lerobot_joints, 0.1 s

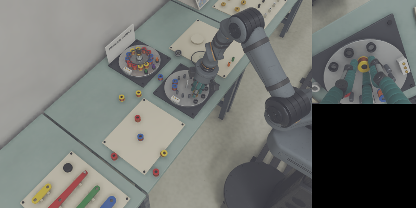R joints -51 72 52 110 23 15 -66, 533 14 903, 14 6 -99, -26 96 2, 27. Torso joints 879. Base. Camera 177 755 2035, 35 -42 -84, -79 -61 -2
{"j1.pos": -51.3, "j2.pos": 72.0, "j3.pos": 52.1, "j4.pos": 109.5, "j5.pos": 23.3, "j6.pos": 15.2, "j7.pos": -65.8, "grip.pos": 21, "t1.pos": 878.7, "forward.pos": 0.0, "left.pos": 0.0, "turn_left.pos": 0.0}

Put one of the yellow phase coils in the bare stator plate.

{"j1.pos": -51.4, "j2.pos": 72.2, "j3.pos": 52.5, "j4.pos": 109.2, "j5.pos": 23.6, "j6.pos": 15.1, "j7.pos": -66.1, "grip.pos": 33, "t1.pos": 878.7, "forward.pos": 0.0, "left.pos": -0.1, "turn_left.pos": 0.0}
